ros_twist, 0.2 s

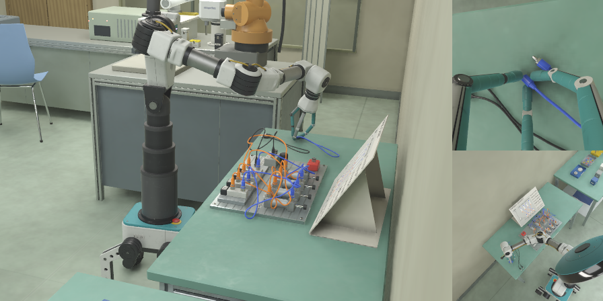R 579 95 14, -26 22 -94, 72 -60 -34, 13, tips 0 -14 199, 10 5 200, -11 6 200. Base. Camera 684 -2142 787, -17 92 -36, 98 19 3

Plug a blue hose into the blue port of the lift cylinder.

twist: {linear: {x: -0.001, y: 0.003, z: 0.003}, angular: {x: 0.00, y: 0.00, z: 0.00}}
gripper: {position: 0.000}
thumb: {thumb_x: 0.000, thumb_y: 0.030, thumb_z: -0.007}
index: {index_x: -0.010, index_y: -0.007, index_z: -0.008}
middle: {middle_x: 0.008, middle_y: -0.004, middle_z: -0.008}
cmd_vel: {linear: {x: 0.000, y: 0.000}, angular: {z: 0.00}}
